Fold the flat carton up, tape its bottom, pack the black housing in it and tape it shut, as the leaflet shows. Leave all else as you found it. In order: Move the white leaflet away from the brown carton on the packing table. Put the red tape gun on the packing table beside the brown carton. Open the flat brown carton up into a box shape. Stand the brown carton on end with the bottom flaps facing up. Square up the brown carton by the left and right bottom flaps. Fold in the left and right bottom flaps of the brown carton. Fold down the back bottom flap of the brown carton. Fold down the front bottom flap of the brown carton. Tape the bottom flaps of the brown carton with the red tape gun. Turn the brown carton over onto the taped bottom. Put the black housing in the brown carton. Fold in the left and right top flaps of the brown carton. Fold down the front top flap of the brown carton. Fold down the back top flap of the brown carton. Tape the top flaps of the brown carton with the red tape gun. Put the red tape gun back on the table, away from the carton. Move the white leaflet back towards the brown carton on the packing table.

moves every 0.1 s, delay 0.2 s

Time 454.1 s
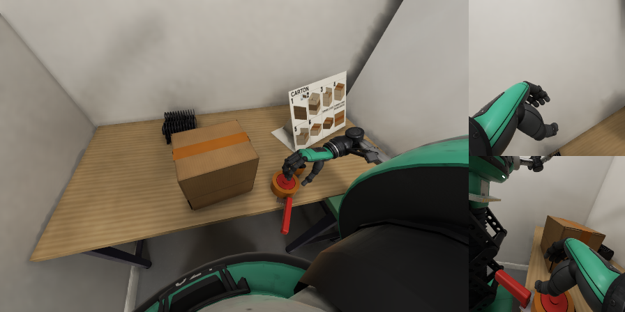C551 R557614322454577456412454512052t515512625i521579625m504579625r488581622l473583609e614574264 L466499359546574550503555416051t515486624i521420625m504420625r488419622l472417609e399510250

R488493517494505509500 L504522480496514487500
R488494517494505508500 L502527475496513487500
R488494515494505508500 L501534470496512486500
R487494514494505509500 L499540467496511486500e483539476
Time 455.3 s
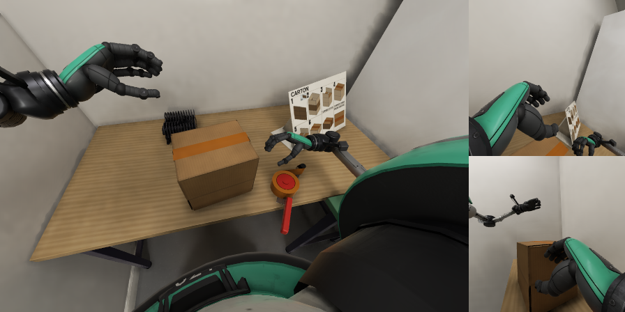C551 R541606340423542452438435543052t515513625i521580625m504580625r488581622l473583609e598586276 L463540327589535528510545411052t515486624i521420625m504419625r488419622l472417609e385553217

R490495512495504507500 L480535495504491490500
R489495512494504507500 L478537497506490490500e535559473
R489495513494505507500e490505505 L476540500508489490500e552566476
R488495514494505508500e489505505 L476546505510490492500e569569486
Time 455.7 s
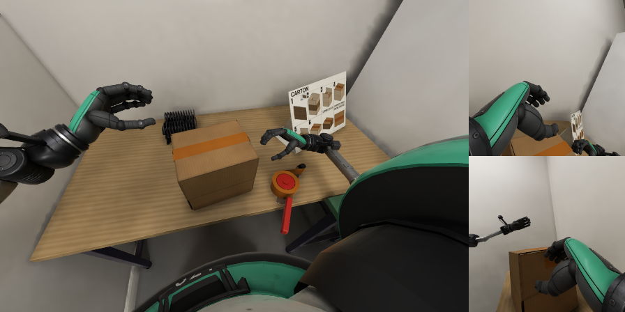C551 R537604345417530454447432550052t515513625i521580625m504580625r488581622l473583609e593589278 L455554325589520540528546416052t515486624i521420625m504419625r488419622l472417609e394574205

R488494514494505509500 L479551510512493494500e577561500
R487495514494505509500 L486556510513499497500
R487494514494505509500 L493557507513506499500
R487494513493505509500e479509501 L500556501511511502500
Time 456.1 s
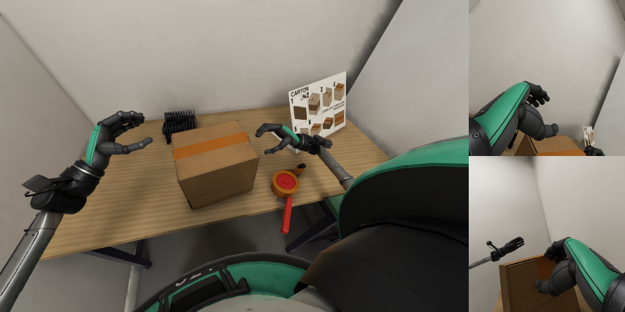C551 R531601351411516457459431560052t515513625i521580625m504580625r488581622l473583609e588591280 L445572327585504553542555428052t515486624i521420625m504419625r488419622l472417609e422598204

R487494513493505508500e478509500 L504553496509514504500
R490496509495504506500 L503536494505512504500
L501516496
hold
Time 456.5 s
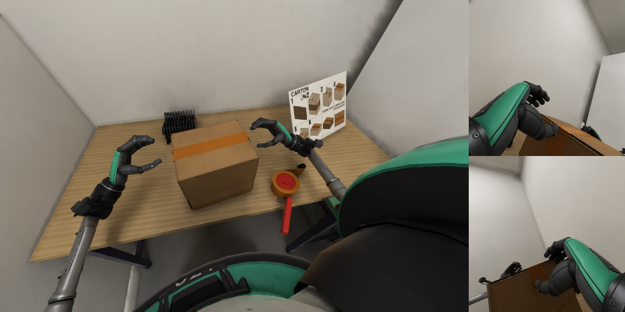C551 R526598357407501463472433569052t515513625i521580625m504580625r488581622l473583609e580594280 L445595327592499539530566431052t515487624i521420625m504419625r488419622l472417609e429600215

hold
L501499500
hold
L500500501
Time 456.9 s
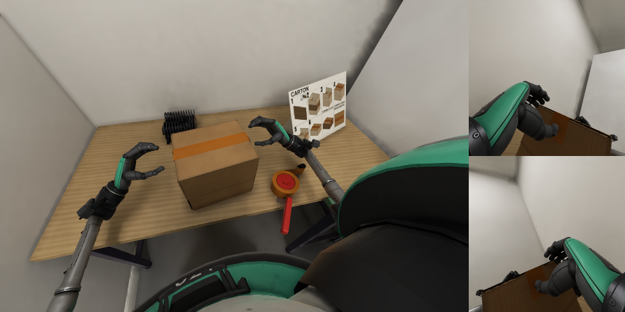C551 R525598357407500464473433570052t515513625i521580625m504580625r488581622l473583609e580594280 L445597326593500536527567431052t515487624i521420625m504419625r488419622l472417609e429600215

L500500502
hold
hold
hold
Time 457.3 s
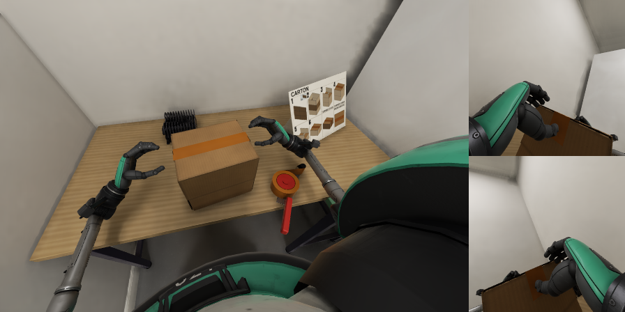C551 R525598357407500464473433570052t515513625i521580625m504580625r488581622l473583609e580594280 L445597326593500536527567431052t515487624i521420625m504419625r488419622l472417609e429600216

R496507498t500497500i500504500m500504500r500504500l500504500 L504508503t500504500i500496500m500496500r500496500l500496500
R492514496t500494500i500507500m500507500r500507500 L508516506t500507500i500493500m500493500r500493500l501496500
R489519495500501500500t500494500 L512521507500501500500
R490518495 L512519506
R490512495 L511512504l500499500
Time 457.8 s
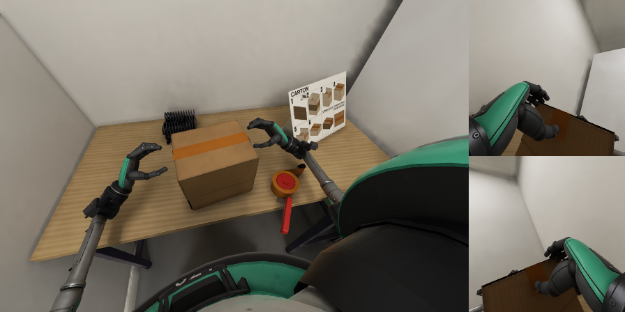C551 R523602356407500464473433570061t515509625i521585625m504585625r488586622l472587609e578595280 L447601328593500536527567431062t515491624i521415625m504414625r487414622l473414609e431600219

R491505496 L509505503
R492502496 L509501503
R492502497 L509501503l500499500
R494502498 L507501502
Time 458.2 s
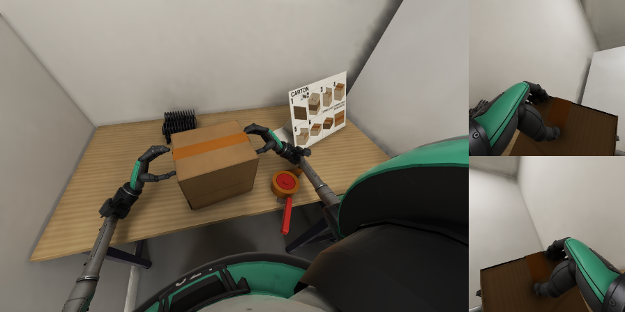C551 R519606354406500465474433570065t515507625i521587625m504587625r488588622l472587609e576597279 L452606330593500536526567430066t515493624i521413625m504413625r487412622l473412609e434601222

Ll499498500
Ri500501500 L507501501
hold
R494500497 L507500501m499500501
R495495497 L507494502e498500497
R495488497497499499500t499499500 L507488502497500499500
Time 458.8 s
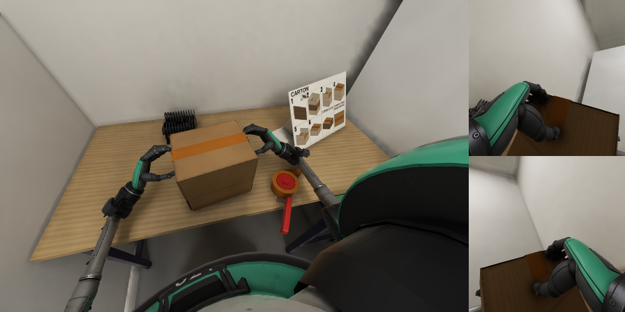C551 R519606354406500465474433570066t515507624i521587625m504588625r488588622l472587609e576597279 L452606330593500536526567430066t515493624i521413625m504412625r487412622l472410609e434601222

R494483496491500497500m500500501 L506483500491501497500
R493481493485500494500e522500479 L506482497486501494500
R493483492482500493500 L506484496483501493500m500499501
R494488492481500493500 L506488497481501493500
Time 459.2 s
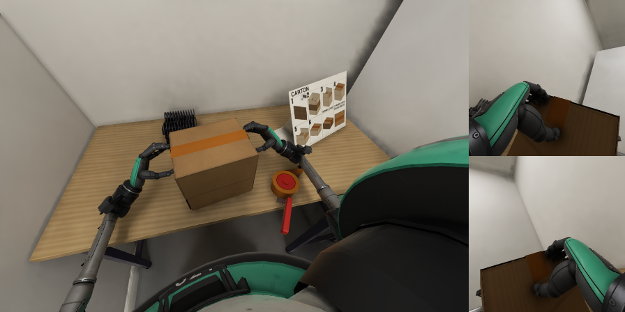C551 R519600354406500466472443577066t514506624i521586625m504587625r488588622l472587609e581597273 L452600330593501536529557423066t514494624i521413625m504413625r487412622l472410609e430600216

R494493494481500494500t501501500 L506492498481501493500
R494496494481500494500i501502500 L506495498481501492500t502499500i500499500m500498501
R494498494481499493500m500501501 L506498498481501492500
R494500493480499493500 L505500497481501493500e471484491
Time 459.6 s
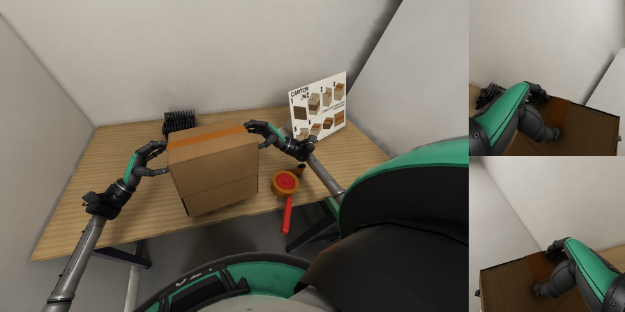C551 R519597352406500466468465588066t514505624i521587625m504587625r488588622l472587609e591594268 L452597329594501535533535412066t514495624i521413625m504414625r487412622l472410609e423598208

R493503493480500494500t501501500 L505502497481501493500t502498500
R493506492481500494500i499499500m500501502e523484499 L505504497481501493500t502498501
R493508493481500493500t502502500 L506507498481501493500
R493511493480499493500 L506510498480501493500m500498501
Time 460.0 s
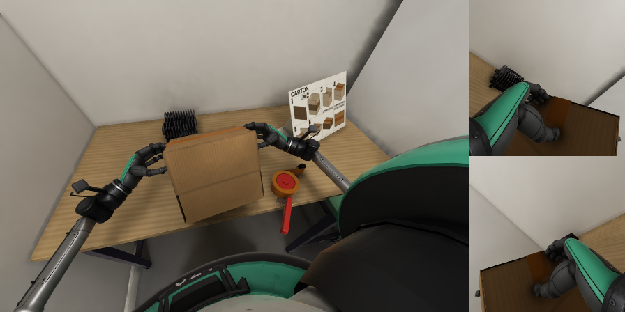C551 R518598351406500467467494594067t514505624i522588625m504587625r488588622l472587609e600588266 L451598328594501535535507406066t514494624i521413625m504413625r487412622l472410609e411591205

R493513493480499494500t502501501m501501501 L507513498480501492500
R494515492481499494500 L507515498481501492500t502498500
R493517492481500494500 L508517498481501493500
R493520492480500494500m500501501 L508519498480501493500
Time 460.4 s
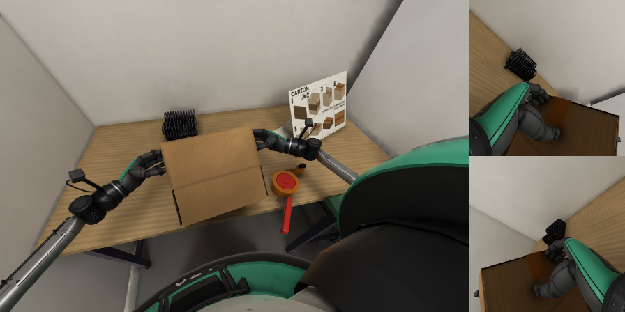C551 R518602350405500467468523592066t515507624i521587625m504588626r488588622l472587609e608580268 L451602327594501534533477409066t515494625i521413625m504413625r487412622l472410609e401582206

R493523491480499494500 L507522497480501493500
R493524492480499493500 L507525497480501493500
R492525492480500493500 L507526497480501493500
R492526493481500494500m499500501 L507526497481501493500
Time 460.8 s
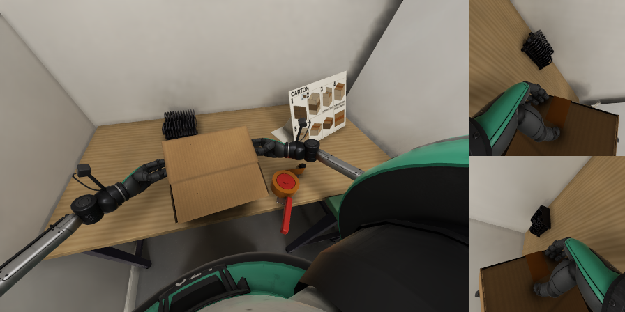C551 R518611348405500468472550582065t516507625i521587625m505588625r488588622l472587609e611575273 L450611325594501533529450418066t515493624i521413625m504412625r487412622l472410609e395575211

R492524493481500494500 L507523497481501493500t502500500
R492519493480500494500e498491518 L507518498480501493500m500499502e495487520
R492508493480500494500t500500499 L506506498480501493500
R492498493480500494500 L506497499480502493500m501500502
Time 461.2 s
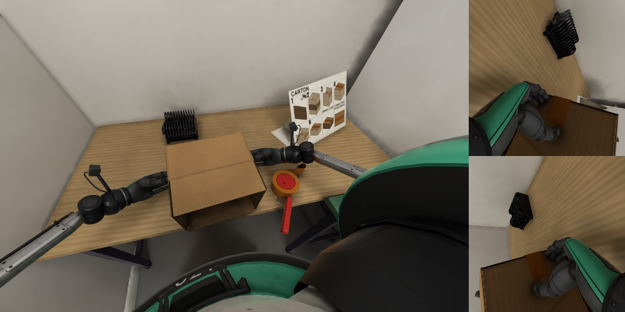C551 R517622346405500469478573565066t516506625i521587625m504587626r488588622l472587609e610572279 L450622324594500533523427435065t515492624i521413625m504411625r487412622l472410609e393571216

R493493493480499494500 L507493498480502493500t501502500
R493494493480499494500 L507494498481502493500m500502501
R493496493480500494500t500500501m500500501 L507496498481501492500m500502501
R493498493480500495500 L507497498481501492500t500502501
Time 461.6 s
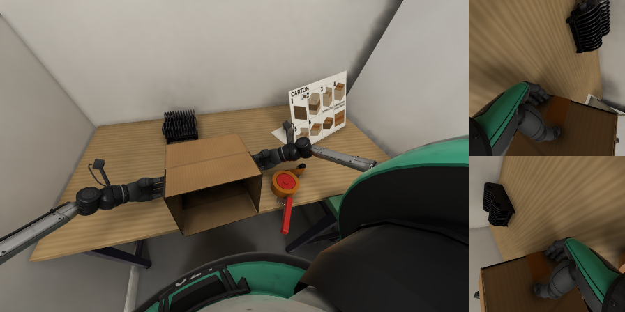C551 R517622345405501469487589543066t515506624i521587625m504588625r488588622l472587609e611566285 L449622323595502532516411458066t516493624i521412625m504411626r487412622l472410609e390563222

R494499493480500495500 L507498498480502492500m500502501
R494500493480500495500m500501500 L507499498480502492500
R494501493480500494500 L507500498481501492500t500502500m500502500
R494502493480500494500t501501500 L507501499481501493500t500498500i500503501
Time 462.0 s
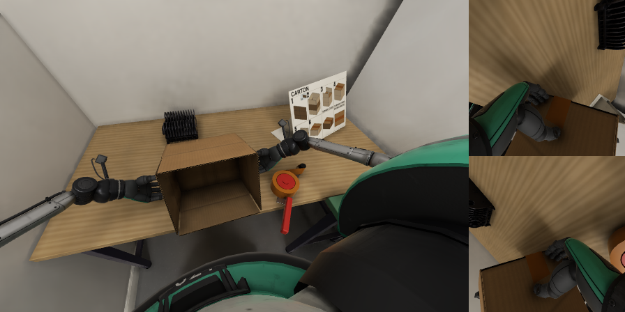C551 R517622343405501470495599516066t515505624i521587625m504587625r488588622l472587609e609565289 L448622322595501531507401485066t516493625i521412625m504412626r487412622l472410609e390561227

R493504493480500494500t501502500m500502501 L506503499481501493500t500490499i500507500m500503499e507498520
R493505494480500494500 L506505499480501493500t500481498i500510499m500505499
R493506495480499494500m500502501 L506505499480501493500t500481498i500508499m500507499
R493506496480500495500 L506508499480501494500t500490499i500501500m500503500
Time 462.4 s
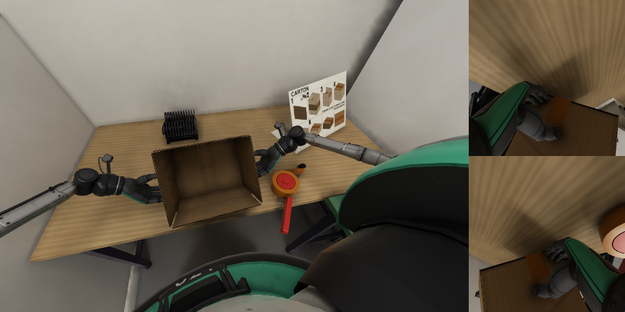C551 R516624341404500471504599488066t515507624i521588625m504588625r488588622l472587609e605567293 L448624321595501530497401512061t516491625i521418626m504412625r487412622l472410609e392561233

R493507497480500495500m500496501 L507509499480501494500t499500501i500496501m500499501
R493507498480500495500t500499500i501499500m500494501 L507510500480501494500t499506501i500495501m500498501
R493509498480500496500t500501500m500499500l500503500 L507511500480501494500t499508501i500495500m500497501
R492511498480500496500t500505500i500497500m500499500 L507512501481501494500t499508501i500496500
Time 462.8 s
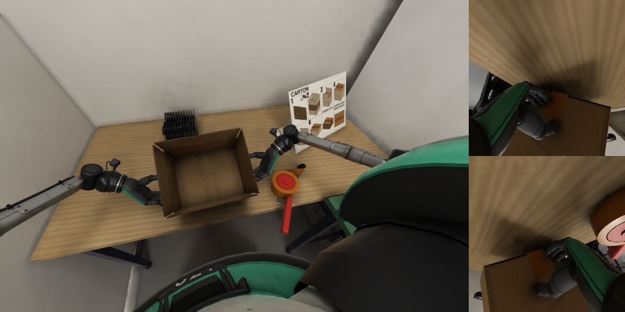C551 R516628341405502470514591461068t515507624i521588625m504593625r488588622l472587609e597571297 L448627320595500531487409539046t516480624i521420625m504417625r487412622l472410609e397563241

R492513499480500496500t500510500i499495500m500497500 L508513501481501494500t499508501i500496500
R493514499481500495500t500511500i499494500 L508514502481501494500t499508501m500496501
R493515498485500496500t500508500i500496500 L508515502485501495500t499508500i500498500
R493516497490500497500t500502500i500500501m500497500 L507515502491500497500i500498500
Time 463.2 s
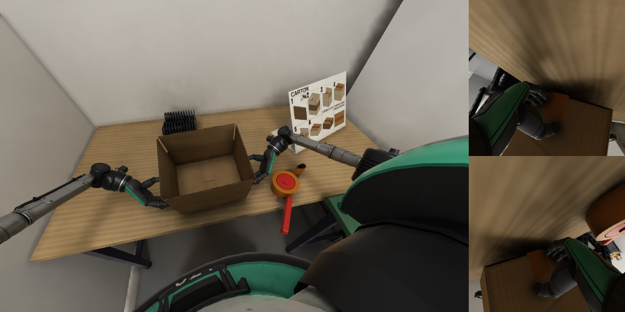C551 R516633341405500470520576438063t515510624i521585625m504592625r488588622l472590609e586575301 L448633320595500530481424562052t516484624i521416626m504417625r487412622l472410609e408568250

R494513497t499499500i500502500m500497500 L508511502496500498500
R494508498t499498500i500503500 L508507502t500504500
Rt499498500 L508504501
R494502498500499500500t500499500
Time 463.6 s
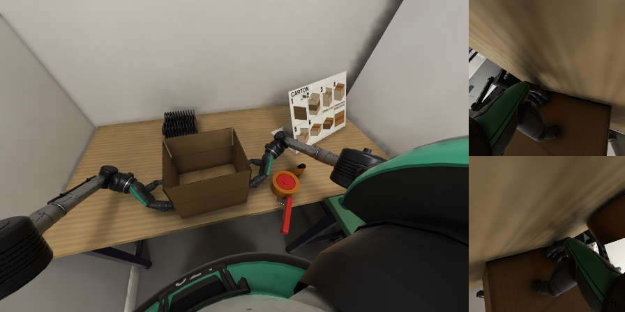C551 R516639341404500471522567429059t516511624i520582625m504589625r488588622l472590609e579577303 L448639320596501530479433571060t515491624i520415625m504416625r487412622l472410609e419572257

Rt501499500i501504500
hold
Rt501499500
R497499500 L504501501
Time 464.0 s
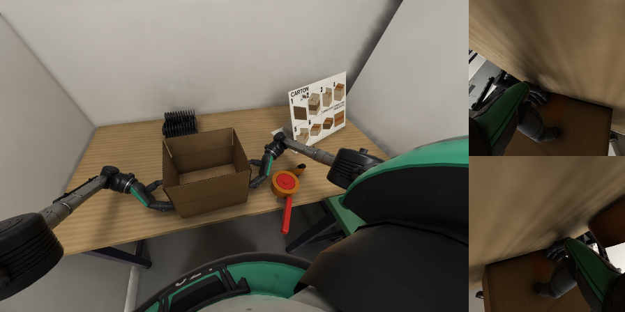C551 R516640341404500471522567429062t514509624i521584625m504587625r488588622l472590609e578578304 L448639320596501529479433571061t514493624i520417625m504417625r487412622l472410609e419572257

R501499501 L500501501
R506495502 L496498499
R510490503 L492492498t500501500i500498500m500497500
R510479504t500498500i500501500m500499500 L490477496
R508468504 L490464495
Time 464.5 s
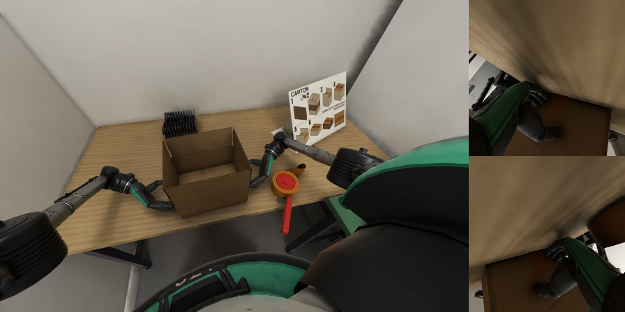C551 R518638341405500470522567429064t515508624i521586625m504588625r488588622l472590609e580577303 L446638319596500530478433571064t515492624i521413626m504413626r487412622l472410609e417572256

R509456503e529482498 L490452494
R510452504500500501500e529479499 L490449494501501499500t500503500i500497500m500497500r500497500l500498499
R506459512503500503500 L491457488507504497500t500509500i500492500m500492500r500492500l500493497
R500471520507501505500 L492470481512506494500t500511500i500490500m500490500r500490500l500492497
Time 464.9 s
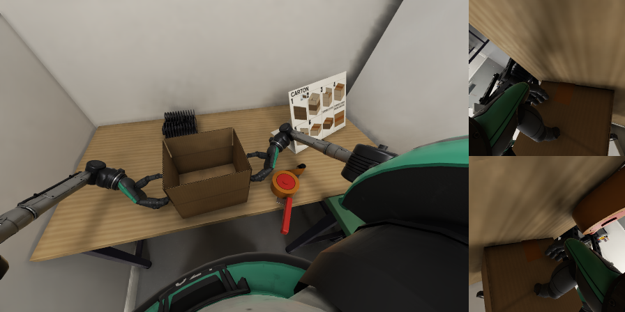C551 R521624343404501470522567429065t515507624i521587625m504587625r488588622l472590609e591570303 L443623318595500530478433571066t515493624i521413626m504412625r487412622l472410609e400563246

R495476524509501507500 L493478478516507492500l500493497
R494477523509501507500 L493480478517508492500l500495498
R493477521509501506500 L493478478517508493500
R494478521509501506500 L493478478517507494500
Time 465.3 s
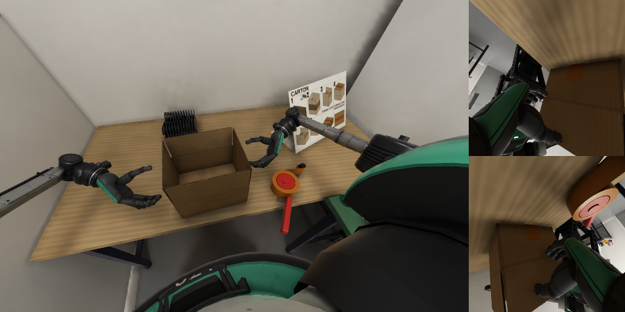C551 R521611351404496471517575436065t515506624i521587625m504587625r488588622l472590609e590567305 L440610310597488521477423559087t515504624i521402626m504402625r487402622l473404607e393560236

R494477521509501506500 L492478476518507494500
R495476522509501505500 L491479475518507495500
R494475522509501504500 L489479474518508496500
R493475521509501504500 L488480474518508497500
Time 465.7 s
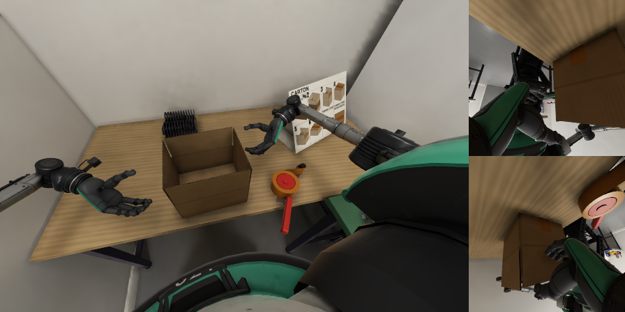C551 R518602360404492471509584446065t515506624i521587625m504587625r488588622l472590609e587564308 L437600300597477507476412541088t515505624i521402626m504402625r487402622l472402605e388557225

R492475519509500504500 L486480473517508499500
R492475518510500504500 L484480473517509502500
R492474517510500503500 L482481474517510505500e492481479
R492474516510499502500 L480483476516510506500
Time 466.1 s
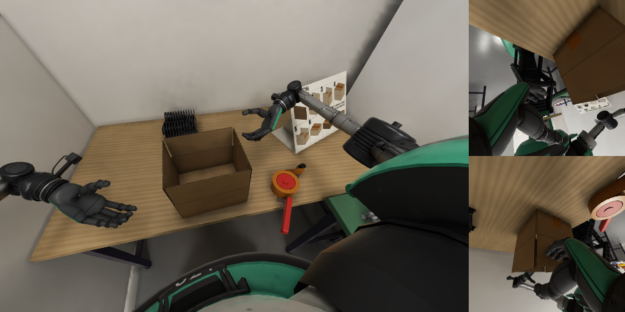C551 R515590369405490470503591459065t515506624i521587625m504587625r488588622l472590609e584561312 L431591286596476487479404517088t515505624i521402626m504402625r487401622l472401605e384552215

R491474515510499502500 L480486480514510508500
R489473513510498502500 L481488485513511509500
R487472509509498501500 L483489489513511510500
R485472505510497500500 L484491492512511511500
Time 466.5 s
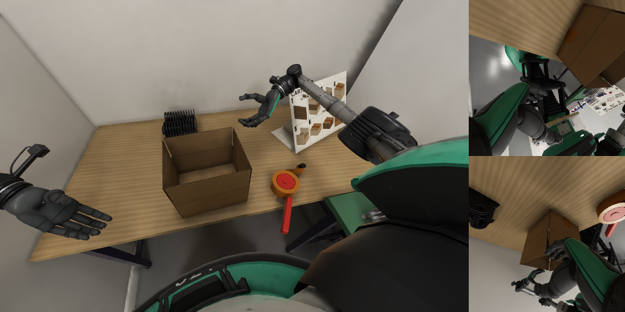C551 R511579375406492467501596473065t515506624i521587625m504587625r488588622l472590609e580557316 L423585277595492470491400498088t515505624i521402626m504402625r487401622l472401605e382545208

R485471503510497499500 L486492495511511511500
R485471502510497499500e497485506 L488494498511511512500
R484471499510496499500 L490495502511511512500
R484471495510496499500 L492495505511511512500
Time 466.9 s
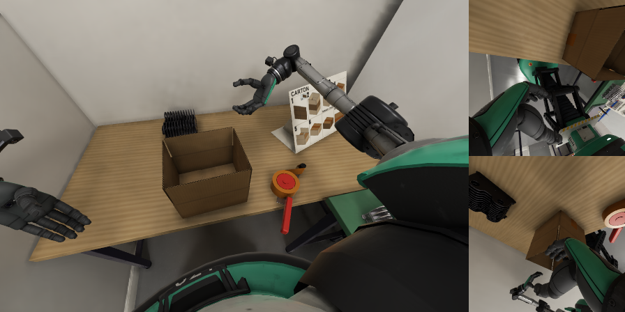C551 R506569377407497463502599485065t515506624i521587625m504587625r488588622l472590609e578552318 L417583274590510457503401484088t515505624i521402626m504402625r487401622l472401605e382542206

R482472493509496499500 L494496508511511512500
R481473493509497499500 L495497511511511512500
R480473491510497499500 L498497515511511512500
R480474490510497499500 L499497518511511512500
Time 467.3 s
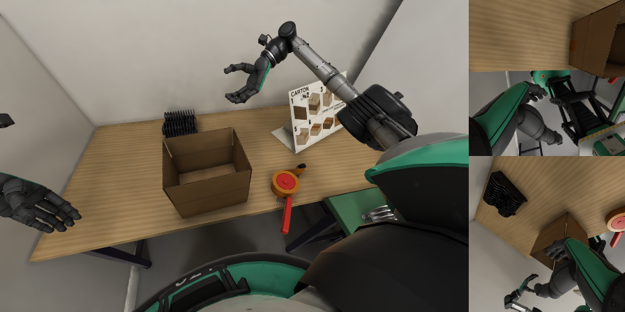C551 R499558374410504457504600499065t515506624i521587625m504587625r488588622l472590609e577547319 L413583276578533447517407467088t515505624i521402626m504402625r487401622l472401605e381541209

R480475489510498498500 L500497522511511512500
R479477488509499498500 L502497525512511511500
R479478488509499497500 L503496528512510511500
R478478489508499497500 L504497530513510511500
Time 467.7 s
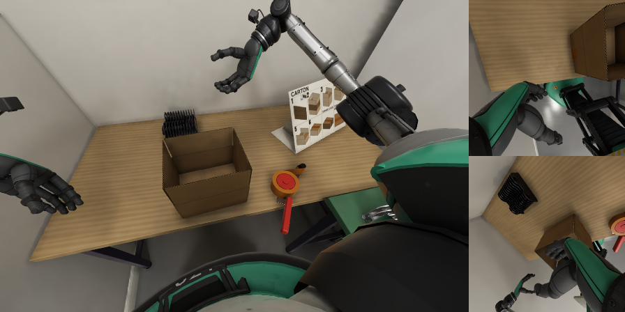C551 R490547370411512455507599514065t515506624i521587625m504587625r488588622l472590609e575544320 L412582284562554443525417450088t515505624i521402626m504402625r487401622l472401605e382540216

R478476490508499496500 L505498535513510511500e504497522
R478476489508499494500 L507499539514509510500e505496524
R479476488508498493500 L508498543515508510500
R479477488507498492500 L509497545515508510500
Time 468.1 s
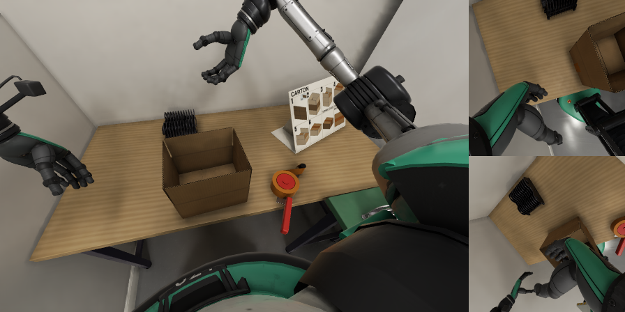C551 R481538365413522456511596526065t515506624i521587625m504587625r488588622l472590609e571539322 L413582298543572446528433432088t515505624i521402626m504402625r487401622l472401605e384540225

R479478488506498492500 L510495549516507510500
R480480488506498492500 L509496548516506508500
R487488492504498495500 L506497531510503505500
R495495497 L502499512504501502500
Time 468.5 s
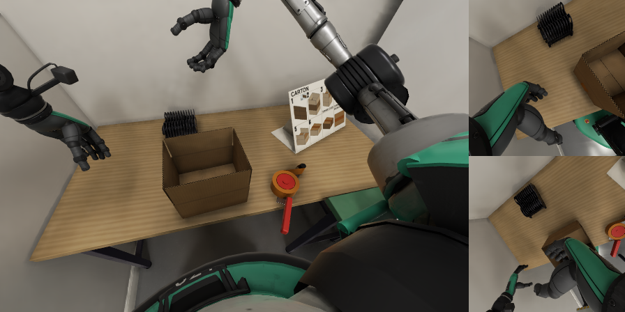C551 R472529360418538457522590537065t515506624i521587625m504587625r488588622l472590609e562531324 L416581321525589462527456415088t515505624i521402626m504402625r487401622l472401605e388539237

hold
L501500499
hold
hold
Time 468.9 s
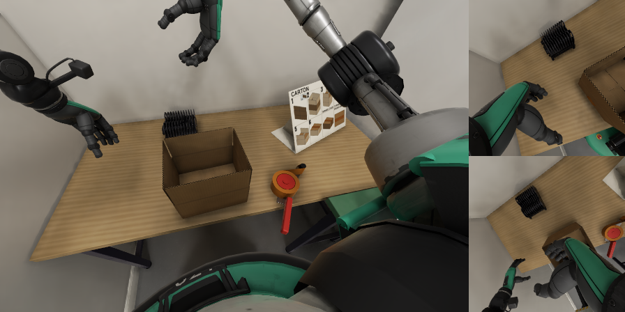C551 R470528359419540456523589538065t515506624i521587625m504587625r488588622l472590609e560529324 L416581324523591465527459413088t515505624i521402626m504402625r487401622l472401605e388539238

hold
L500500499
hold
L500500499
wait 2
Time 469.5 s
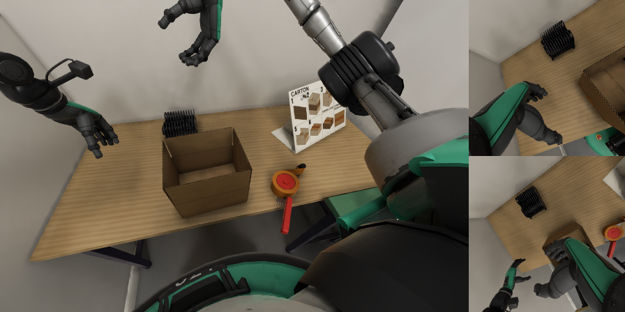C551 R470528359419540456523589538065t515506624i521587625m504587625r488588622l472590609e560530324 L416581324523591465528459413088t515505624i521402626m504402625r487401622l472401605e388540238

B501502495
B503508481
B506515463
B509519452
B509519452
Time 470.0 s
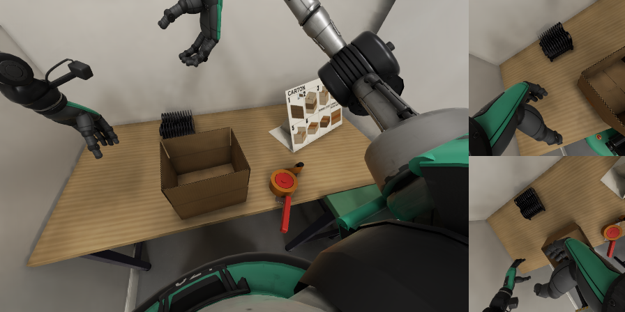C551 R470528359419540456523589538065t515506624i521587625m504587625r488588622l472590609e559530325 L416581324523591465528459413088t515505624i521402626m504402625r487401622l472401605e388540236

B507516461
B503509478
hold
hold
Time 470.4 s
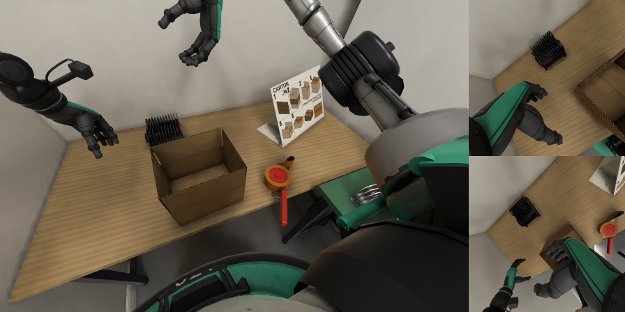C551 R470528359419540456524589538065t515506624i521587625m504587625r488588622l472590609e561529324 L417582323523590464527459413088t515505624i521402626m504402625r487401622l472401605e389539238

hold
hold
hold
hold
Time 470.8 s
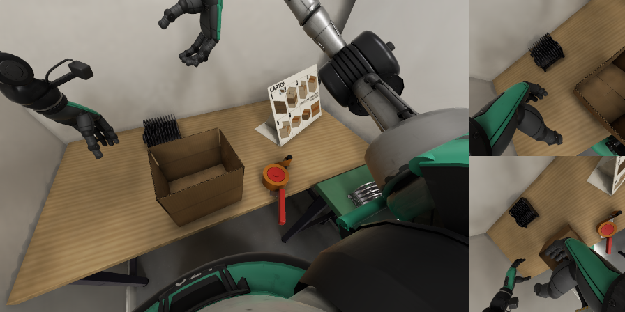C551 R470528359419540456523589538065t515506624i521587625m504587625r488588622l472590609e560530324 L416581324523591465528459413088t515505624i521402626m504402625r487401622l472401605e388540238

hold
hold
hold
R500503500e498506501 L500503500e501508501
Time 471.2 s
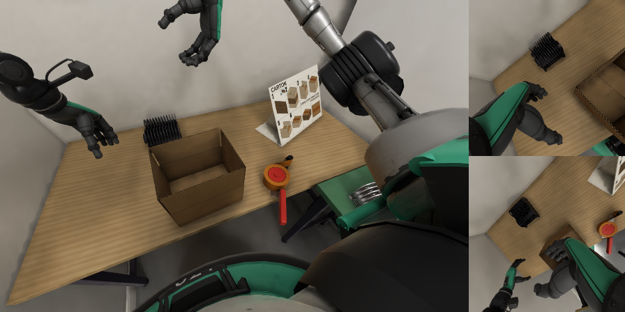C551 R470528359419540456523589538065t515506624i521587625m504587625r488588622l472590609e560530324 L416581324523591465528459413088t515505624i521402626m504402625r487401622l472401605e388540238

R499510500e495517502 L499510500e501520502
R499518501e492528503 L500518500e501532503
R499524501e492534504 L500524500e501538504
R499528501e494537504 L500528501e501540504
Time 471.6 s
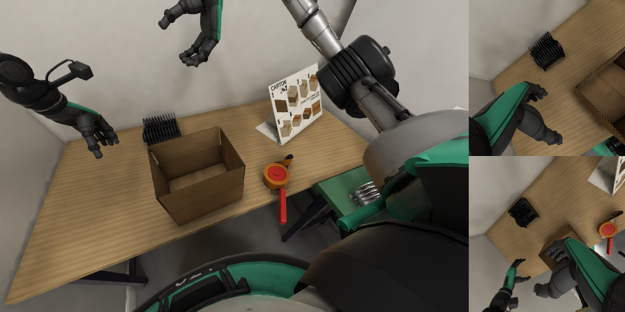C551 R471528358419540456523589538065t515506624i521587625m504587625r488588622l472590609e559531324 L417582323523591465528459413088t515505624i521402626m504402625r487401622l472401605e389542238

R500527500499500500500e495535504 L500527500499500500500e501538504
R500524500e495532504 L500525500e501535504
R500520500e495528504 L500520500e500530503
R500520499e496527504 L500519500e499528503
